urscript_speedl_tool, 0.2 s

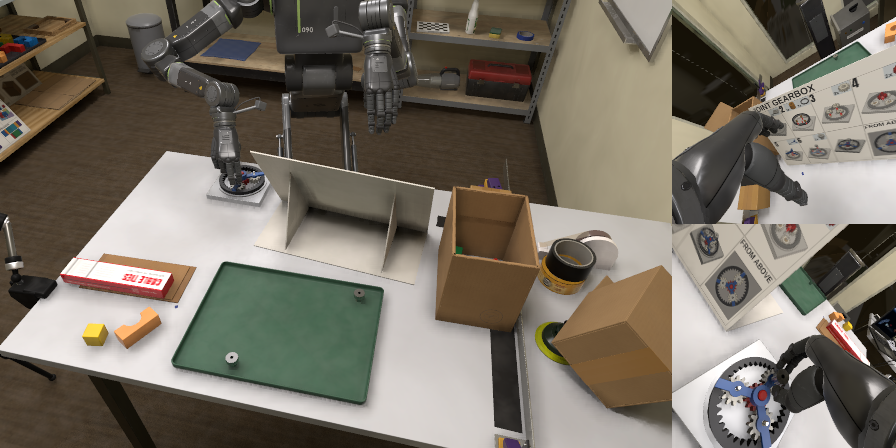R -266 806 1078, -1 100 1, 14 1 -99, 24, tips 15 27 123, 24 67 125, 6 67 125, -10 43 56, -21 42 51. L 94 566 1003, 0 100 0, -9 0 100, 96, tips 15 12 123, 21 -106 124, 4 -106 125, -13 -107 122, -28 -104 102. Base. Camera 871, 1 67 74, 100 -2 0

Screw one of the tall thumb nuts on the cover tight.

speedl(in_tool([0.001, -0.001, 0.003, -0.02, -0.01, -1.57]), a=5) # right
rq_move(186) # right
set_thumb([0.000, 0.000, 0.000]) # right
set_index([-0.001, 0.007, 0.005]) # right
set_middle([0.000, 0.007, -0.001]) # right
set_ring([0.000, -0.011, 0.031]) # right
set_little([0.003, -0.015, 0.015]) # right
speedl(in_tool([-0.001, -0.002, 0.001, 0.00, 0.00, 0.00]), a=5) # left
rq_move(0) # left
set_thumb([0.000, 0.000, 0.000]) # left
set_index([0.000, 0.000, 0.000]) # left
set_middle([0.000, 0.000, 0.000]) # left
set_ring([0.000, 0.000, 0.000]) # left
set_little([0.000, 0.000, 0.000]) # left
set_base([0.000, 0.000, 0.00])
